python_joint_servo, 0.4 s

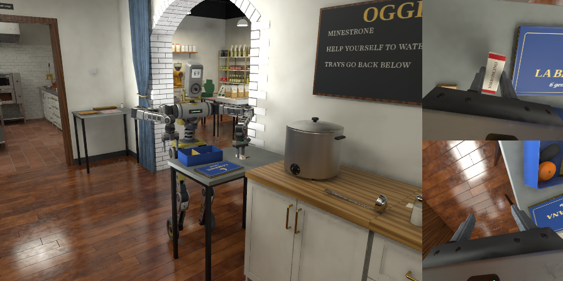R joints 106 65 -107 104 -84 86 37, 427 -325 153, 0 0 -100, -2 100 0, 79. L joints 90 37 -106 86 87 -72 52, 512 186 60, 8 0 -100, 3 -100 0, 31. Torso joints 446. Base. Camera 2332 -956 743, -87 43 -25, 44 90 0
right.servo_j([1.842, 1.142, -1.869, 1.820, -1.474, 1.494, 0.640])
right.gripper.move(0.079)
left.servo_j([1.574, 0.638, -1.847, 1.508, 1.527, -1.248, 0.911])
left.gripper.move(0.031)
torso.move(0.446)
base.move(0.000, 0.000, 0.000)

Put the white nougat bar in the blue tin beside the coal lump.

right.servo_j([1.840, 1.142, -1.870, 1.820, -1.475, 1.492, 0.640])
left.servo_j([1.659, 0.605, -1.790, 1.668, 1.569, -1.357, 0.925])
left.gripper.move(0.027)
torso.move(0.447)
